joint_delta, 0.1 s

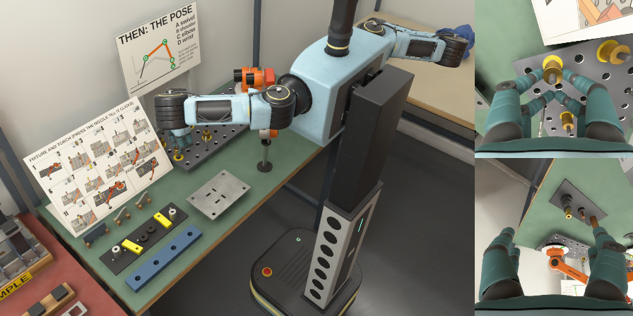R joints 98 145 -110 135 97 -62 -140, 252 -419 1041, 41 29 -87, -58 81 0, 112, tips 19 -66 131, 19 66 131, -19 66 131, -19 -66 131. L joints 93 49 -122 96 -93 61 33, 474 259 935, 1 2 -100, 97 -25 1, 22, tips 19 18 131, 19 -21 131, -19 -6 128, -19 8 128. Torso joints 824. Base. Camera -443 941 1987, 48 -52 -70, -74 -68 -1

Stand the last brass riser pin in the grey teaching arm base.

Rt500500500i500500500m500500500r500500500 L491495499494496493502485t500492497i500514495m500500499r500500499 B500500500
